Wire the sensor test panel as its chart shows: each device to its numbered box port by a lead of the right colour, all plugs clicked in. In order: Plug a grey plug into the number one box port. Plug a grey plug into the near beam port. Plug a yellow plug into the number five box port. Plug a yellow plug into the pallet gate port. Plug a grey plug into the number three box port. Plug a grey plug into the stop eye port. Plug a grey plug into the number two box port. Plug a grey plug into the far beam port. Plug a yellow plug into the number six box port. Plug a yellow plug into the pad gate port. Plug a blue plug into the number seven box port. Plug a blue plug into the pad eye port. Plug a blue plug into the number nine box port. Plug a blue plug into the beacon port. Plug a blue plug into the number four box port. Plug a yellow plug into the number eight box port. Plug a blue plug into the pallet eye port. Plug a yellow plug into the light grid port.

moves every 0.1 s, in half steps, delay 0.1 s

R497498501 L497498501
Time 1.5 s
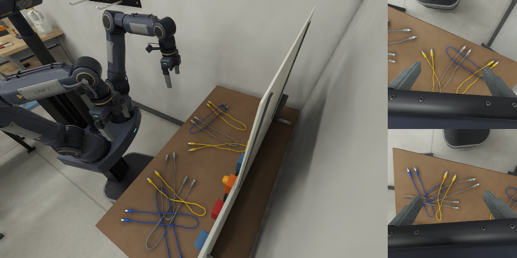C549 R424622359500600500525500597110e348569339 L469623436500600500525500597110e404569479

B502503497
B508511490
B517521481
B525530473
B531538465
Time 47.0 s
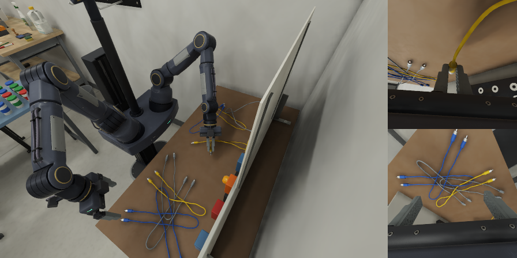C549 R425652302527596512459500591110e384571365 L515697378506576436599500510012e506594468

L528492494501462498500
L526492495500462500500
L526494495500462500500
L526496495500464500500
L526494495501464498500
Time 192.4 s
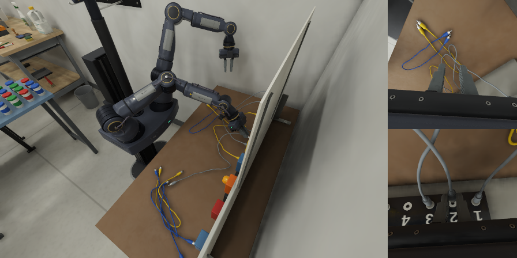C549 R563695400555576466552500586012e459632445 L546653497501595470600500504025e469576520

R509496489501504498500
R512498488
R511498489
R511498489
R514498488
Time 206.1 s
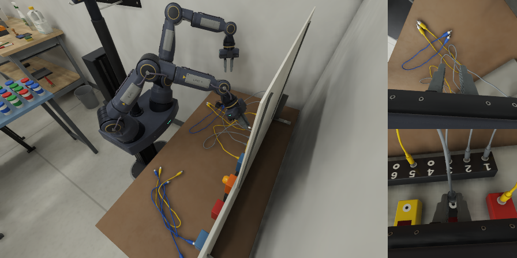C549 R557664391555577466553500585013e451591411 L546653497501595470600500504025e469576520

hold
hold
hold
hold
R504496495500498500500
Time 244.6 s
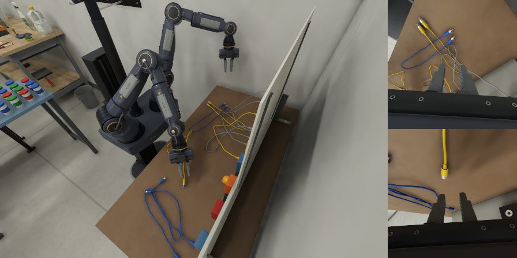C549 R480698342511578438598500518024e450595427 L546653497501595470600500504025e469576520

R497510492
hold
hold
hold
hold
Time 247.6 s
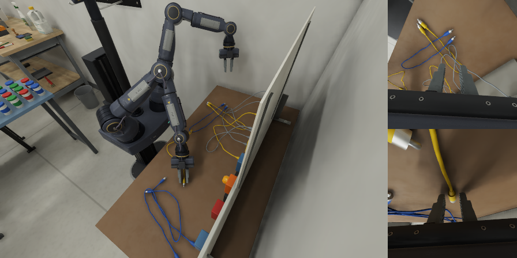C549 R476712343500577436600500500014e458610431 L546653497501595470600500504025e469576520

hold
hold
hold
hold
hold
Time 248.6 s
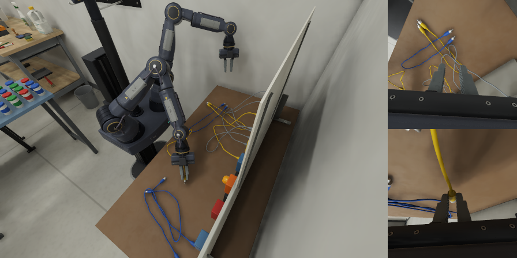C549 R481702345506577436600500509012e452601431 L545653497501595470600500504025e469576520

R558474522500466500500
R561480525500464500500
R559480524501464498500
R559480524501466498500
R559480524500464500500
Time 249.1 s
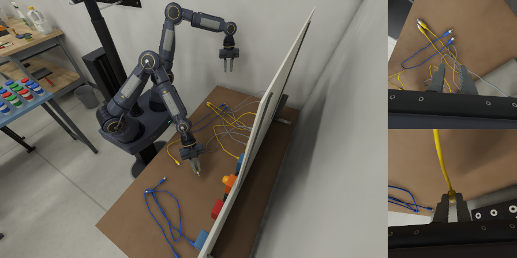C549 R500695352528577443590500544012e448595428 L546653497501595470600500504025e469576520

R558480526498464499500
R558480526501464498500
R560480527501464498500
R558480526500464500500
R557480526500464500500
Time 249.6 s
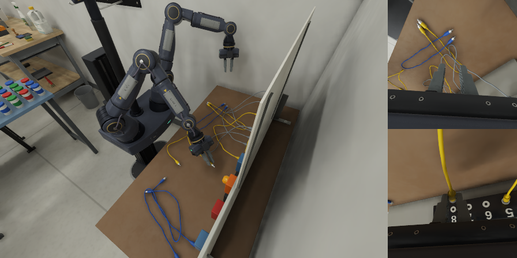C549 R515691359544577454572500570012e446589419 L546653497501595470600500504025e469576520

R557482524501466498500
R558496516501472498500
R557512504500478500500
R552524489500486500500
R541528480
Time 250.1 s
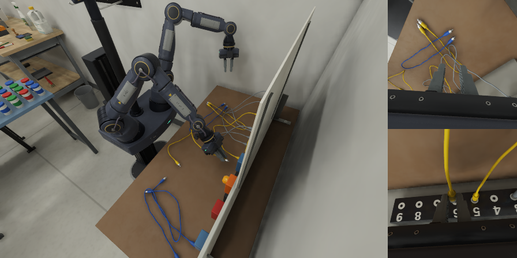C549 R531692361554577466553500585012e451590406 L546653497501595470600500504025e469576520

R531520478
R525506482
R514500488
hold
hold
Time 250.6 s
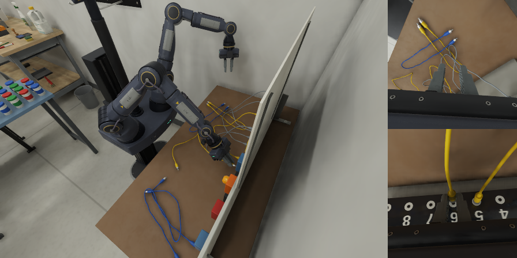C549 R537695357554577466553500585012e455594401 L546653497501595470600500504025e469576520

hold
hold
R498498499
R504498495
R510498491
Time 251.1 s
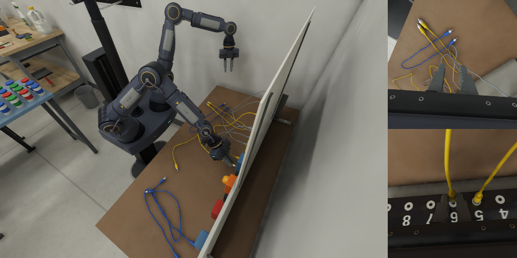C549 R538694357554577466553500585012e455594401 L546653497501595470600500504025e469576520

R513500490
R513500490
R510500491
R513498490
R518498488501500498500
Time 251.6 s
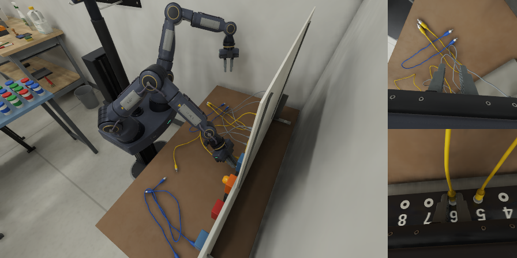C549 R541695355554577466553500585012e457596398 L545653497501595470600500504025e469576520

R521498487e506510474
R518498488e505508483
Re504504495
R507496494
R502496496
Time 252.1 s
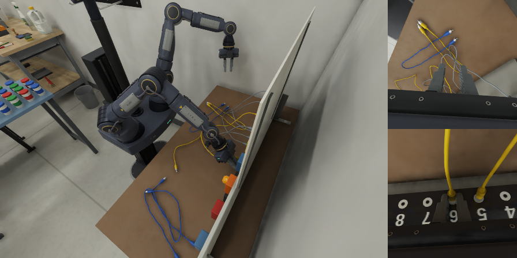C549 R542695354553578467553500585013e457596394 L545653497501595470600500504025e469576520

R498496499
R495496502
R495496502
hold
hold
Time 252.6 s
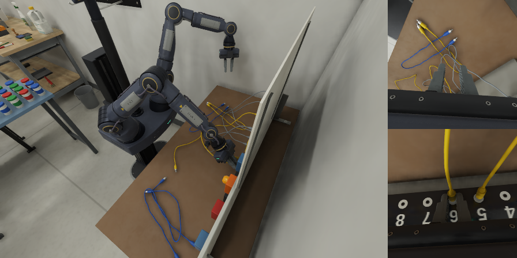C549 R542695354554577466553500585013e457596396 L546653497501595470600500504025e469576520

hold
hold
R495496502500500500512
hold
hold
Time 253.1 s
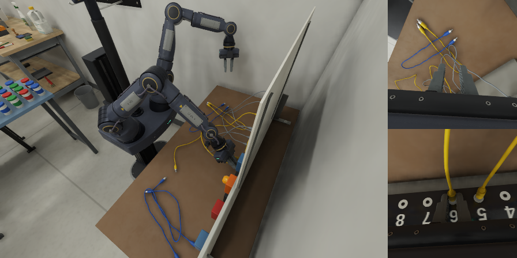C549 R542695355554577466553500585021e457596396 L546653497501595470600500504025e469576520

hold
hold
hold
R493496501
R484484508
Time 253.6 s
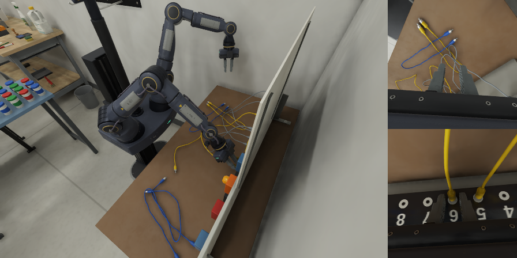C549 R541694355554577466553500585025e456595397 L546653497501595470600500504025e469576520

R466472519
R443462533
R422460541500502500500
R405472536500512500500
R398490523500522500500
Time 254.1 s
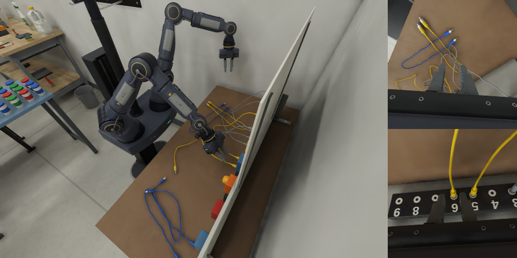C549 R524686363553577464556500583025e445584409 L545653497501595470600500504025e469576520

R399504508500530500500
R401514498500538500500
R404520493500540500500
R404520493499538502500
R405518495499538502500
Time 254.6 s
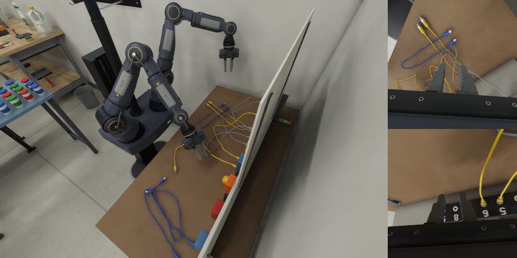C549 R498690364539577449580499560025e438587431 L546653497501595470600500504025e469576520

R402520496500540500500
R402520496500538500500
R405518495500538500500
R409520495500536500500
R419524497499530502500
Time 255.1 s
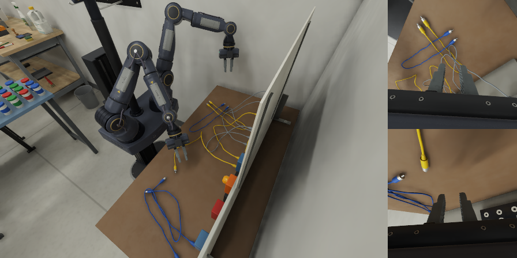C549 R470696363517577438597499525025e434593445 L545653497501595470600500504025e469576520

R446526499501520503500
R472524499502512501500
R487514499
hold
hold
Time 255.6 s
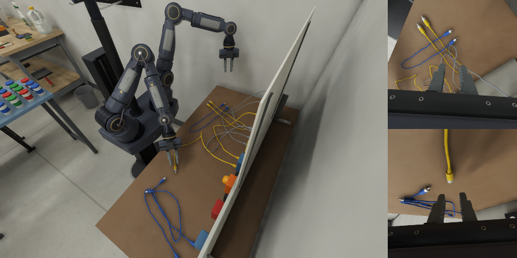C549 R464700363511577437598500518025e436596447 L546653497501595470600500504025e469576520

R498500499
hold
hold
hold
hold
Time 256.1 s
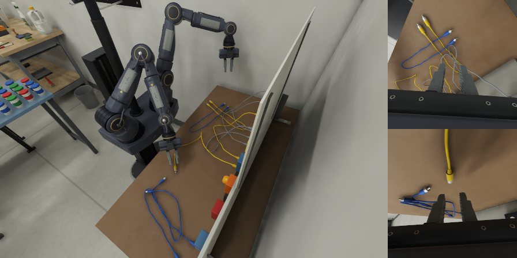C549 R464700363511577437598500518025e436596447 L546653497501595470600500504025e469576520

hold
hold
hold
hold
hold
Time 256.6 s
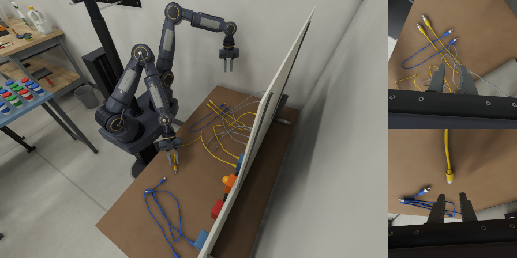C549 R464700363511577437598500518025e436596447 L546653497501595470600500504025e469576520

hold
hold
hold
hold
hold
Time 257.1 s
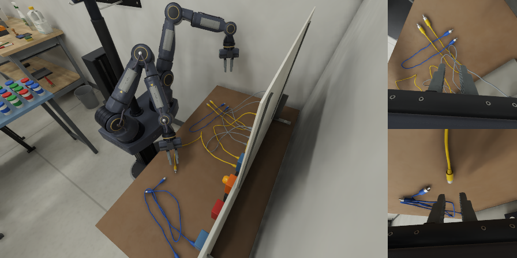C549 R464700363511577437598500518025e436596447 L546653497501595470600500504025e469576520

hold
hold
hold
hold
hold
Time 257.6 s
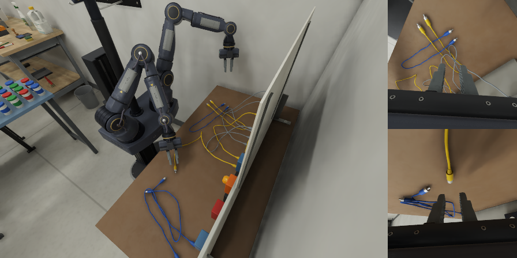C549 R464700363511577437598500518025e436596447 L546653497501595470600500504025e469576520

hold
hold
hold
hold
hold
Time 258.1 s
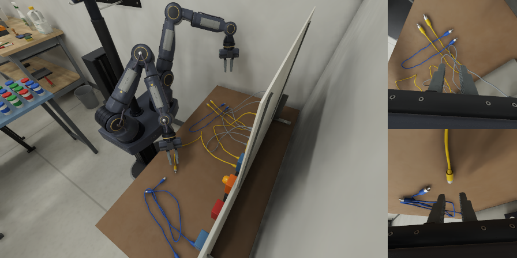C549 R464700363511577437598500518025e436596447 L546653497501595470600500504025e469576520

hold
hold
hold
hold
hold
